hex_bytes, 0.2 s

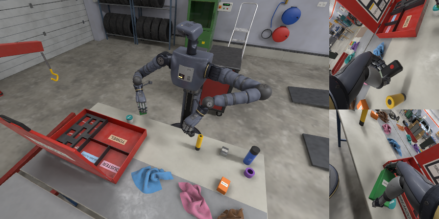R -163 836 948, 0 100 0, 31 0 -95, 96, tips 16 -17 121, 21 105 123, 4 103 126, -12 103 122, -28 98 106. L 160 770 662, -1 100 0, 89 1 46, 31, tips 15 -23 124, 20 -69 125, 4 -69 126, -13 -68 122, -27 -66 109. Base. Camera 982, 1 67 74, 100 -1 0

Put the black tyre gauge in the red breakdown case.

8008008008008008000ED800800800800800800800800800800800800800800800800800800800800800D4C800800800800800800800800800800800800800800800800800667
